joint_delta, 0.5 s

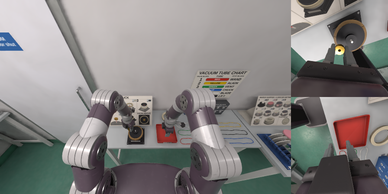R joints -6 17 36 107 0 20 -85, 380 -158 1009, 0 0 -100, 100 1 0, 42. L joints -9 27 35 95 1 23 156, 422 131 982, 0 -1 -100, -53 -85 1, 29. Torso joints 832. Base. Camera 25 0 1713, 73 1 -69, 1 -100 0

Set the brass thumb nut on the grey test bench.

R500501500499499501501500 L653538523486490454356473 B500500500
